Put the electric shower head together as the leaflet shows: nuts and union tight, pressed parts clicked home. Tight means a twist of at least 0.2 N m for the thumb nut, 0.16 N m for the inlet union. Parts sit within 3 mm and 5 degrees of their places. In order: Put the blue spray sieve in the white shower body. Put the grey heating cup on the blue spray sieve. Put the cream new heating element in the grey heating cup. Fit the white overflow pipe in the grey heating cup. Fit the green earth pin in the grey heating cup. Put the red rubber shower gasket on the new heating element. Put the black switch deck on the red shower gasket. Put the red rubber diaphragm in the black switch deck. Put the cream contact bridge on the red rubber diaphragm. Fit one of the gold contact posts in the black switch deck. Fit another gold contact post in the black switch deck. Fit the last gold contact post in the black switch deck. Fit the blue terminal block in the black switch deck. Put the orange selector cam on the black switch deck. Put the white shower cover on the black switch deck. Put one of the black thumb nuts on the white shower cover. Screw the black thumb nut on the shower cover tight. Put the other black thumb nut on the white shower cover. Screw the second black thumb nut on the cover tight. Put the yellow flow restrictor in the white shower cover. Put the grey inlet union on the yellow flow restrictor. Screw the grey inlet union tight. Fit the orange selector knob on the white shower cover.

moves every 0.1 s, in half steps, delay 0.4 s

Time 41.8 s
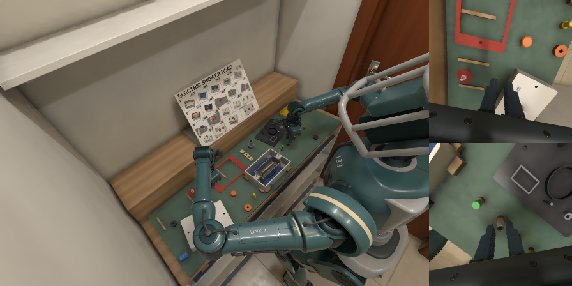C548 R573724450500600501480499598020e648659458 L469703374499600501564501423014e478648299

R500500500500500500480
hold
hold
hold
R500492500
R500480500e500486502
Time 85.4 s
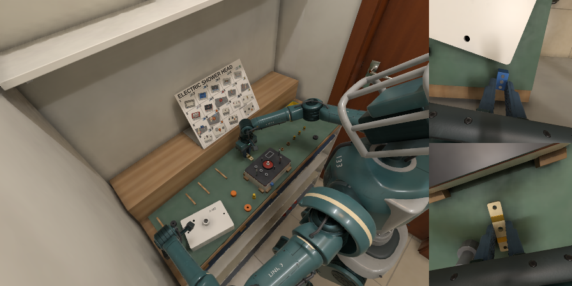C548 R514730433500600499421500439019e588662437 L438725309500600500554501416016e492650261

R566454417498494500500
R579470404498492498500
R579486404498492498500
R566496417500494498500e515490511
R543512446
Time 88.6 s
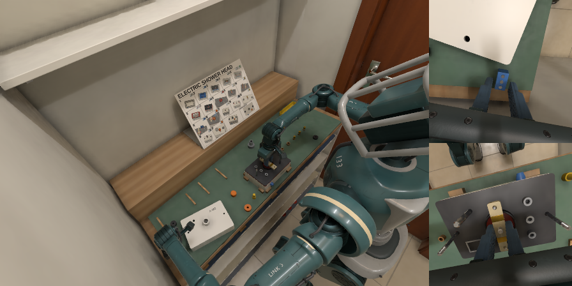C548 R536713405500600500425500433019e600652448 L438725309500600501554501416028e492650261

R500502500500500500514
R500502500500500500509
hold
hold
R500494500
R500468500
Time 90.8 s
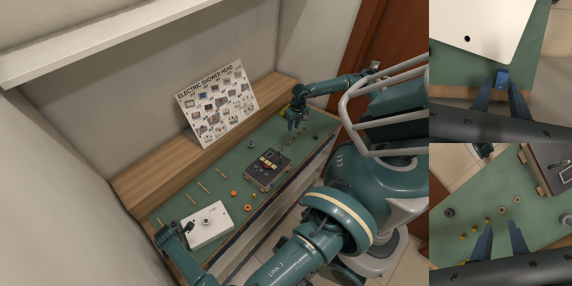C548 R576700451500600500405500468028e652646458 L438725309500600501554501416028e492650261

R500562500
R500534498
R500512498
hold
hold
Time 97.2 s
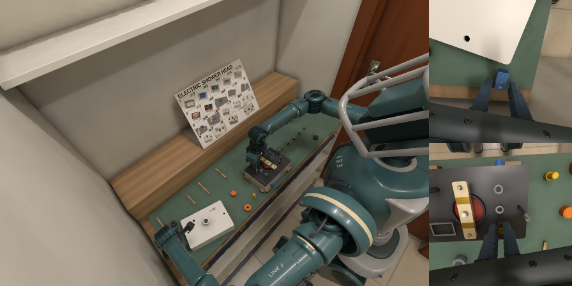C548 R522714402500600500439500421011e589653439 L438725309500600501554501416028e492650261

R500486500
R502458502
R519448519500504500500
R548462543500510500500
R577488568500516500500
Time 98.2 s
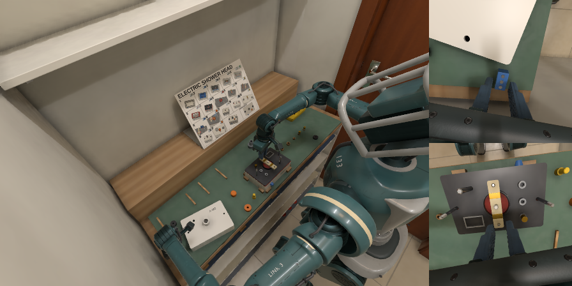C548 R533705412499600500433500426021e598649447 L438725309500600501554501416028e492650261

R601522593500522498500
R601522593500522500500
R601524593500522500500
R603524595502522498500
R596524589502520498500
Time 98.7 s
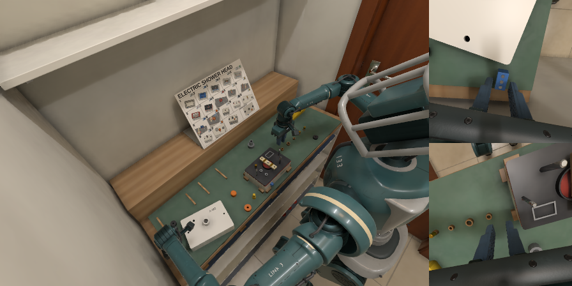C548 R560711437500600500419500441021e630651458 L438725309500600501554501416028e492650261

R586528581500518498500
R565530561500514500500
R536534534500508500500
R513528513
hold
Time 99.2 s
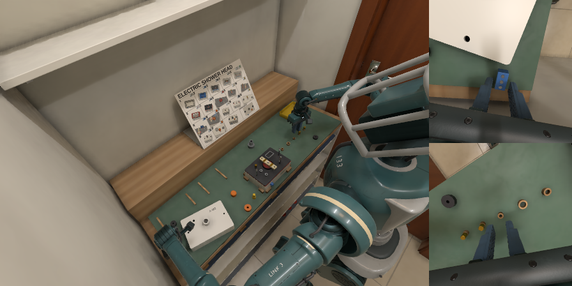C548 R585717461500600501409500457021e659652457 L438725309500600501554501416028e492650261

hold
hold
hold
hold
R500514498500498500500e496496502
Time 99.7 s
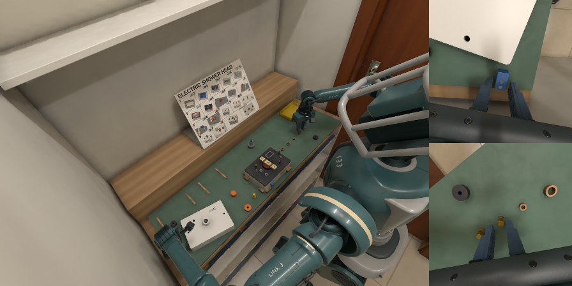C548 R592724468500600500407500462021e666654455 L438725309500600501554501416028e492650261

R500528496500494500500
R500530498500494500500
R500522500
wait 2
R500500500
hold
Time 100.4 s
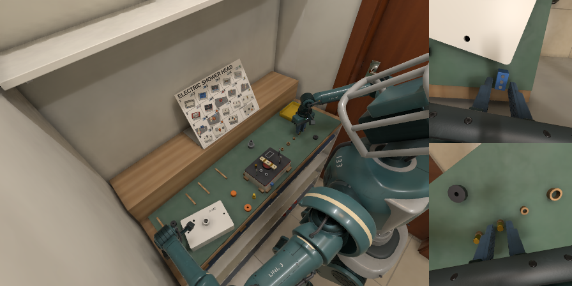C548 R592728468500600500409500459021e665654455 L438725309500600500554501416028e492650261

R500500500500500500480
hold
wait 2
R500498500
R500488500
R500470500
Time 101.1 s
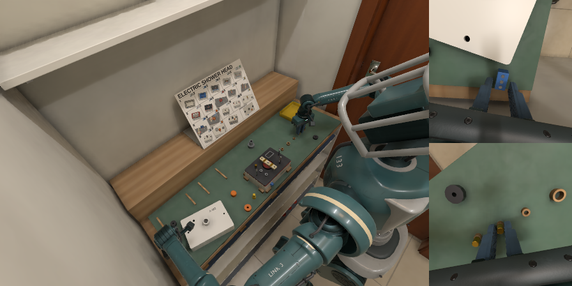C548 R592729468500600500409500459012e665655455 L438725309500600501554501416028e492650261

R500438500
R500408498
R496392496500498500500
R489396487500494498500
R472418468500488498500
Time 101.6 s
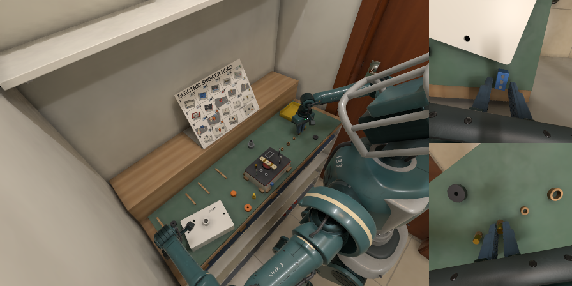C548 R592726468500600501409500459011e665654455 L438725309500600500554501416028e492650261

R453442447500480500500
R432466426498470500500e435482519 Le500500500
R416484412498462500500e413488520
R409496401500458500500e399494517
R407500399500458500500e391496510
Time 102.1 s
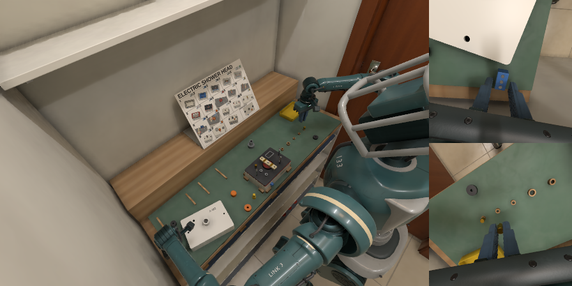C548 R590702464500600501411501455011e665648455 L438725309500600500554501416028e492650261

R405498399498458500500e384494502
R405498399498460500500e380494492
R405498399500458502500
R407498401500458502500
R405496401500458502500
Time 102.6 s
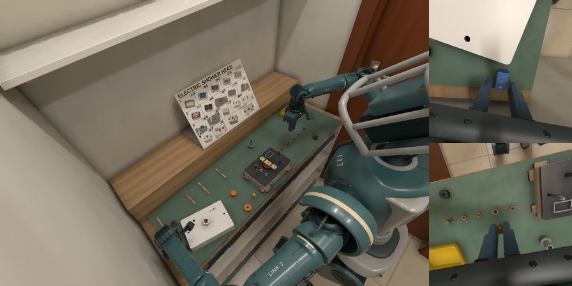C548 R569697441501600501430501429011e642645459 L438725309500600500554501416028e491649261

R405500401500460500500
R413506409500464502500
R426518422500468502500
R447536445500476502500
R468552466500484502500
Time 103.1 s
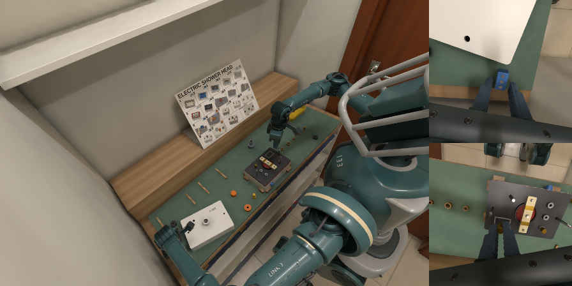C548 R544696415501600500461500408011e610644453 L438725309500600500554501416028e492650261

R485556485
R494546496
R500526502
hold
hold
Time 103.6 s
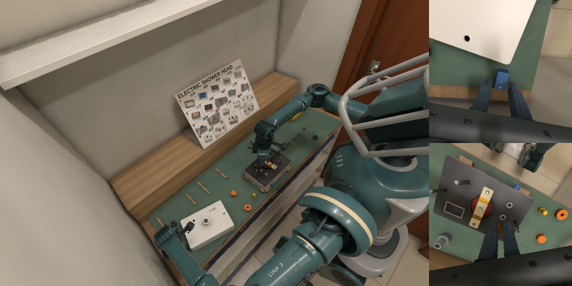C548 R528703397500600500485501401011e590647440 L438725309500600500554501416028e492650261

hold
R500502502
R500504502
R500510502
R500516500
R500520500
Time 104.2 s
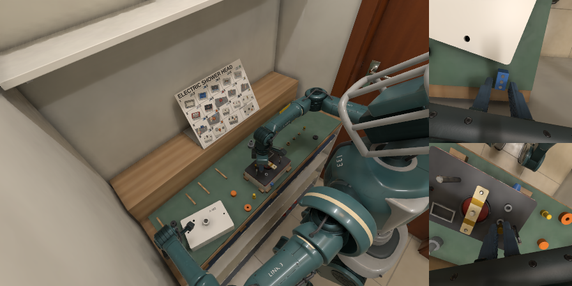C548 R527709396500600500486500401011e589651440 L438725309500600501554501416028e492650261

R500520500
R500518502
R500512500
R498510502500500500500
hold
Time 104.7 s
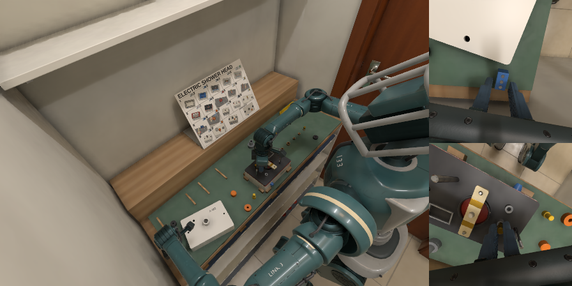C548 R527712396500600500486500401011e589652440 L438725309500600501554501416028e492650261

hold
R498502502
R498496502
R498494502
hold
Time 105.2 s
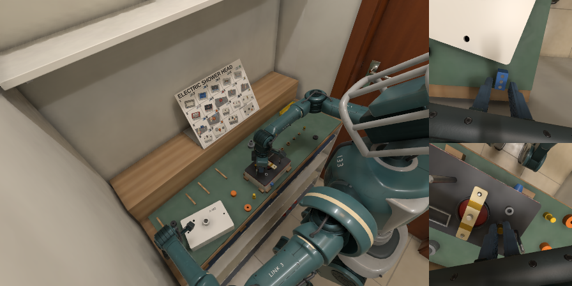C548 R527714396500600500486500401011e589653440 L438725309500600501554501416028e492650261

hold
hold
R500500500
R500502500
R500504502
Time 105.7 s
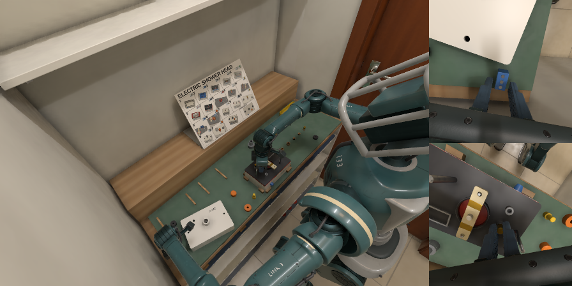C548 R527713396500600500486500401011e589653440 L438725309500600501554501416028e492650261

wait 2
R500500500500500500515
R500500500500500500510
hold
R500500500
R500486500
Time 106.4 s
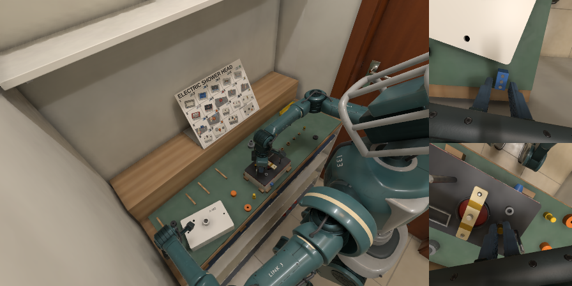C548 R527714396500600500486500401011e589653440 L438725309500600501554501416028e492650261

R500458500
R510436509500504500500
R525434525500508500500
R548448549500514500500
R570474574500522498500
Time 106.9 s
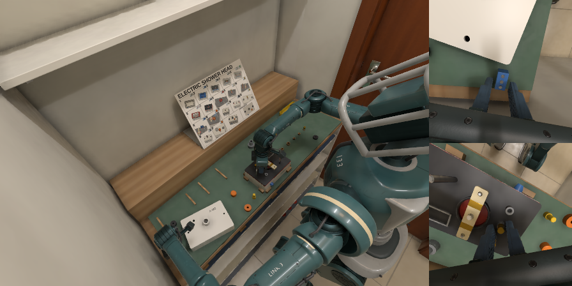C548 R527713396500600500486500401021e589653440 L438725309500600500554501416028e492650261

R588492589498528498500
R593500595498530500500
R593502595500528500500e618498544
R593504595500528498500e622498534
R593504597500530498500e619500522
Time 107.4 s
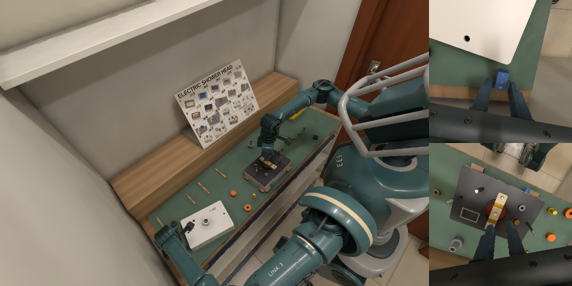C548 R536699406500600500477500403021e600646448 L438725309500600501554501416028e492650261

R593504597500530498500e620498512
R591502597500530498500 Le500498498
R591502595500530500500
R591502597502530500500
R591504597502528498500
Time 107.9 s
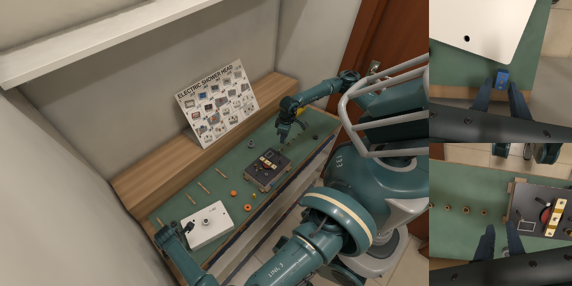C548 R560700431500600500452500412021e631646459 L438725309500600501554501416028e492650261

R587504595500528498500
R585510593500528500500
R576524578502524500500
R557540559502518498500
R534562538500512498500
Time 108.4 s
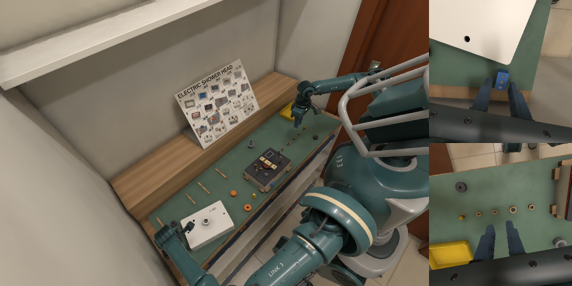C548 R584700457500600501430500428021e660646457 L438725309500600501554501416028e492650261

R515582519
R506584506
R502568502
R500542500
R498520498
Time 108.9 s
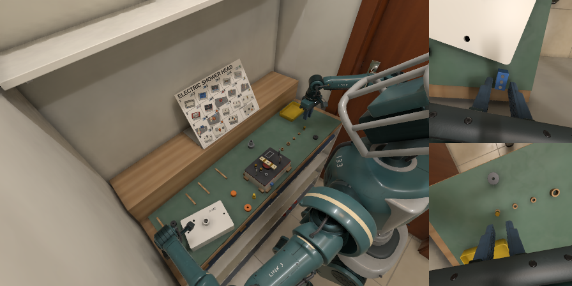C548 R601709475500600500418500443021e673649452 L438725309500600501554501416028e492650261

hold
hold
hold
R500512502500498500500
R502526502500494500500
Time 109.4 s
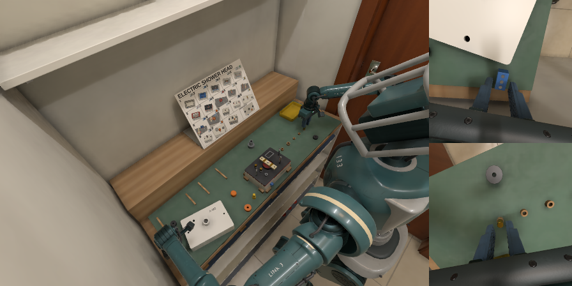C548 R602724476501600500418501443021e672653452 L438725309500600501554501416028e492650261

R502530500
R500520500
R500510500
R500504500
hold
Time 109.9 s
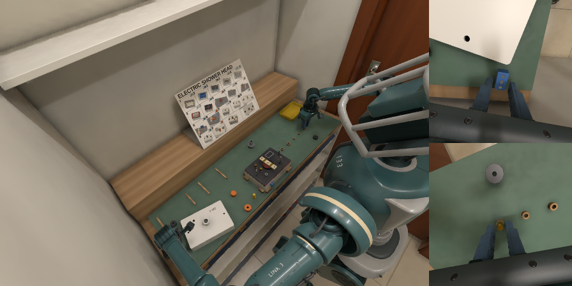C548 R602727476501600500419501441021e672654452 L438725309500600500554501416028e492650261

hold
R500500500500500500480
hold
hold
hold
R500498500
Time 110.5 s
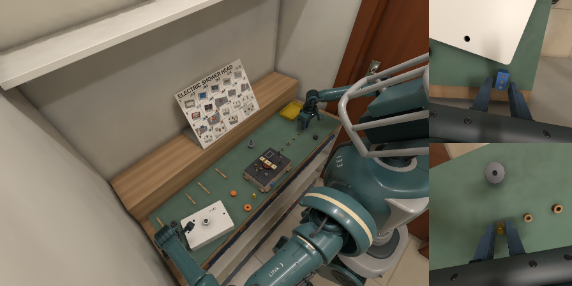C548 R602729476501600500419501441021e671655452 L438725309500600501554501416028e492650261

R500486500
R500470500
R500438500
R498408500e514468497
R496390496500498500500
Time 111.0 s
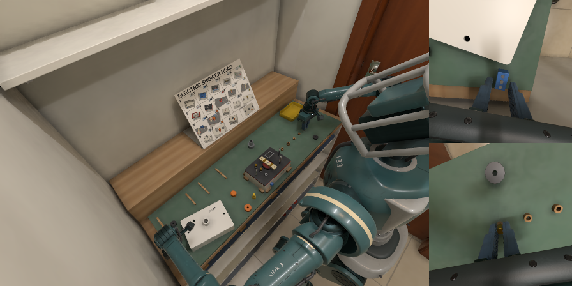C548 R602729476501600500419501441011e671655452 L438725309500600501554501416028e492650261

R491394488500496500500
R475416471500488500500
R459438450500480500500
R438466423500470498500
R423484406498464500500
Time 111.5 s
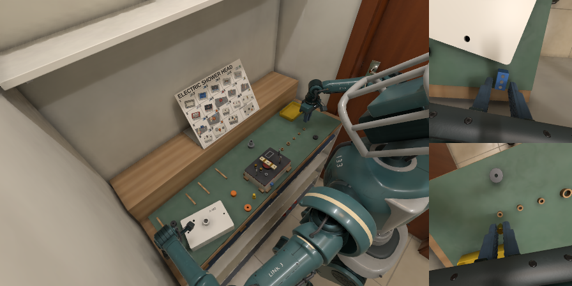C548 R601711475500600501420501441011e674649452 L438725309500600501554501416028e492650261

R415496395498460500500e419490526 Le500502500
R411498393498458500500
R413498393500458500500
R413498393498458500500
R413498393498458500500
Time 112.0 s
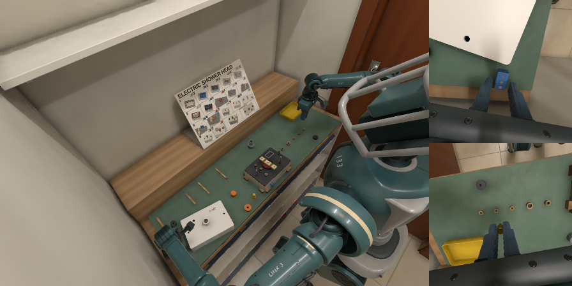C548 R589697460501600501433501426011e665646455 L438725309500600500554501416028e492650261

R411498393500458502500e376490492
R411498393500458502500
R413498395500458500500
R413498395498460500500
R413500397500460502500
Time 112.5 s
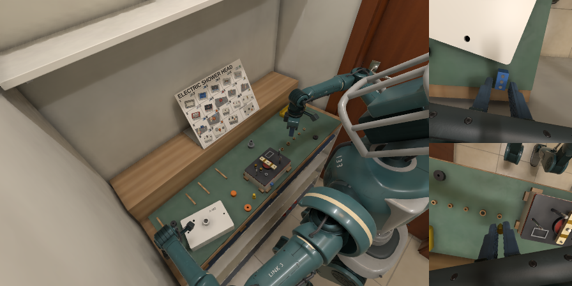C548 R566696432501600501466501406011e637644459 L438725309500600500554501416028e492650261

R419508406500462502500
R430520418500468502500
R451540443500478502500
R470556468500486502500
R487558487
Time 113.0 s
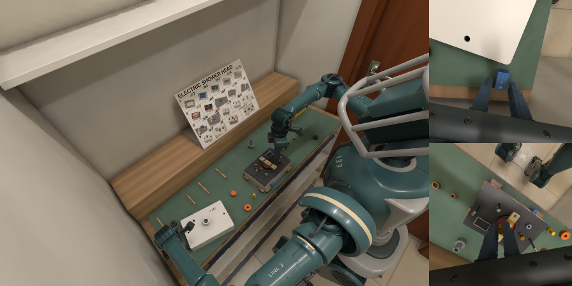C548 R544696404501600501502501400011e604643450 L438725309500600500554501416028e492650261

R494546498
R500526500
hold
hold
hold
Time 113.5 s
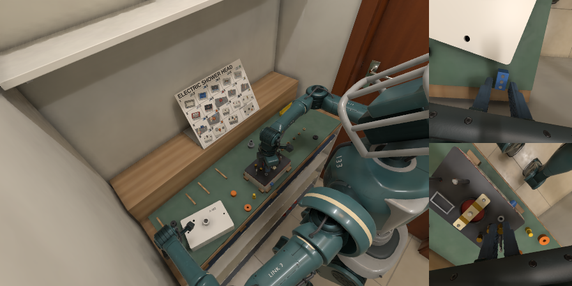C548 R532706390500600501521500402011e589649440 L438725309500600500554501416028e492650261

hold
R500504502 L502514500500498500500
R500508502 L502528500500496500500
R500512500 L502528498
R500516500 L500520500
R500518500 L500510500
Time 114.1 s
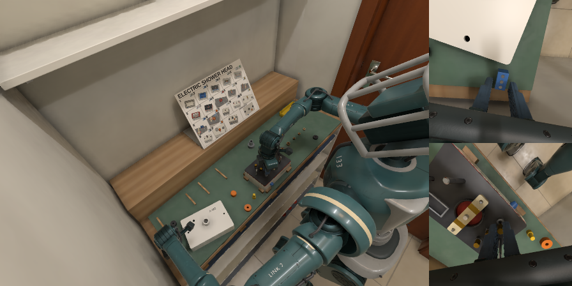C548 R532709390500600501521500402011e589651440 L438725309500600501554501416028e492650261

R500518500
R498518500
R498510502
R498510502
hold
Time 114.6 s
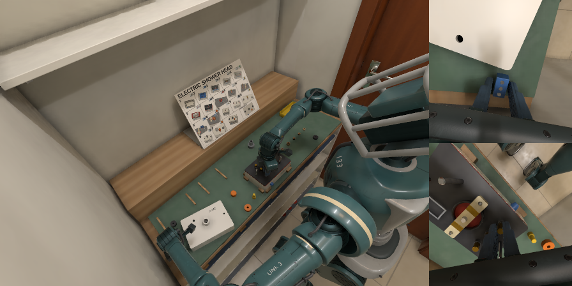C548 R532712390500600501521501402011e590652440 L438730309500600500556501417028e491651262

hold
hold
R498502502
R498496502
R498494502
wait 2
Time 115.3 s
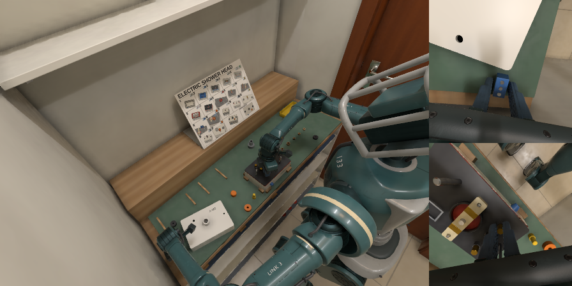C548 R532714390500600500521500402011e590653440 L438730309500600501555501417028e491651262

hold
R498500502
R498504502
hold
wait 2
L500502500
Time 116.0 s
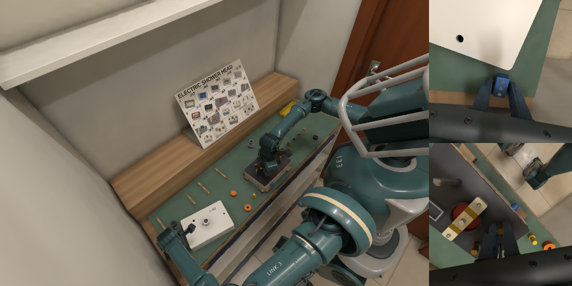C548 R532713390501600500521500402011e590653440 L438730309500600501556501417028e491651262

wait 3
R498500502500500500514 L500502500500500500472
R498500502500500500510
L500500500
hold
hold
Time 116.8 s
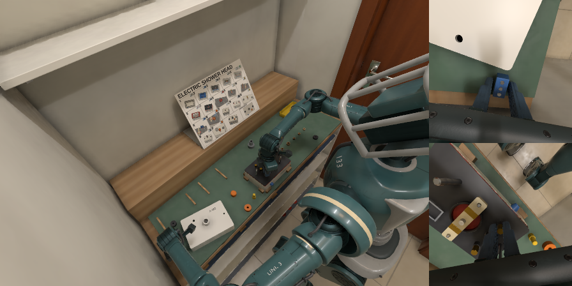C548 R532714390500600500521500402011e590653440 L438731309500600501556501417028e491651262

hold
R502486500 L500484500
R502460500 L500456500
R512440509500504500500 L500426500
R529434524500508500500 L500402500
R554450543500516500500 L506394506
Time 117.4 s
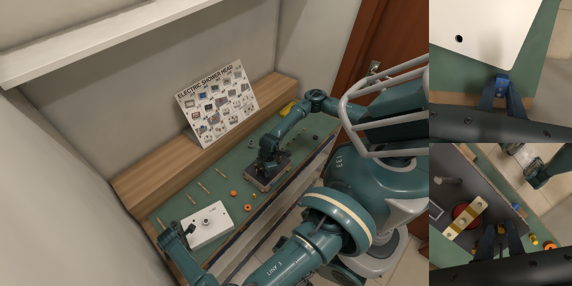C548 R532714391500600500521500402021e589653440 L438731309500600501555501417019e491651262

R581474564500524500500e583480554 L515400517
R596494577500528500500e607490560 L532424536
R602502581500530500500e623494556 L551450557500498500500
R602504581498530498500e628500545 L568472576500496500500
R602500583500530498500e636502535 L581486590
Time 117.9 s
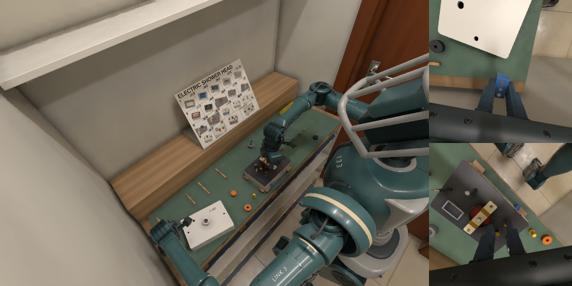C548 R538701395500600501515501401021e596646445 L439711310499600501556501417019e493649258

R604502583500530498500e641506519 L591498597500498498500e474496535
R602502583500530498500 L591500599500496498500e470494546
R602502583500532498500 L591498601
R600504583500530500500 L591498599500496498500
R600502583500530500500 L591498599
